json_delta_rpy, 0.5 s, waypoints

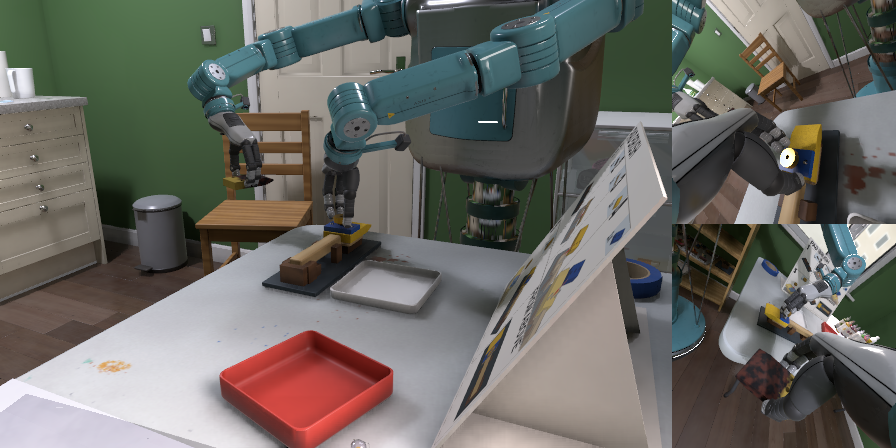R 504 -312 852, 0 0 -100, 17 98 0, 51, tips 15 13 124, 21 78 126, 4 78 125. L 495 -46 818, 0 -1 -100, 50 86 -1, 45, tips 14 -17 124, 21 -77 125, 4 -77 125. Base. Camera 1188 586 1098, -70 -65 -30, -68 73 -2

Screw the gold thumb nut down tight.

{"right": {"position": {"x": -0.1, "y": -0.5, "z": 0.0}, "grip": 0.37, "thumb": {"thumb_x": 1.4, "thumb_y": 20.0, "thumb_z": -3.0}, "index": {"index_x": 0.2, "index_y": -10.9, "index_z": -1.7}, "middle": {"middle_x": 0.5, "middle_y": -7.3, "middle_z": -1.2}}, "left": {"position": {"x": -1.1, "y": 0.1, "z": -0.5}, "rotation": {"roll": 0.7, "pitch": -0.4, "yaw": 32.9}, "thumb": {"thumb_x": 0.1, "thumb_y": 0.2, "thumb_z": 0.0}, "index": {"index_x": 0.0, "index_y": -0.6, "index_z": 0.0}, "middle": {"middle_x": 0.0, "middle_y": -0.1, "middle_z": 0.0}}}
